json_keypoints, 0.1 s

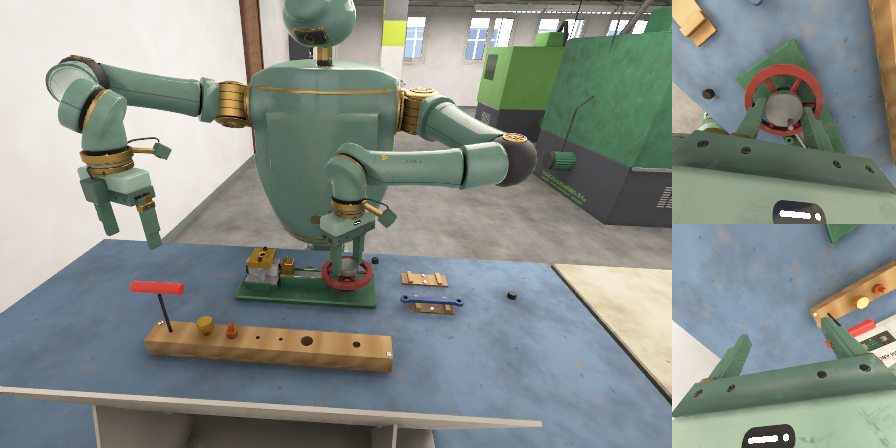R 471 -302 180, 0 0 -100, 34 94 0, 98. L 373 80 76, -1 1 -100, 72 -70 -1, 49. Base. Camera 953 88 473, -88 -5 -46, -7 100 2
{"right": {"points": [470.8, -301.9, 299.8, 451.3, -357.4, 179.8, 491.3, -246.5, 179.9]}, "left": {"points": [373.9, 79.1, 196.1, 397.9, 56.0, 75.7, 348.1, 104.2, 76.5]}, "base": [0.0, 0.0, 0.000]}

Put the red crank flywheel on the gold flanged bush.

{"right": {"points": [470.7, -301.9, 299.9, 451.2, -357.5, 179.8, 491.2, -246.5, 179.9]}, "left": {"points": [374.1, 78.0, 195.6, 404.9, 48.4, 75.1, 341.3, 109.8, 76.2]}}
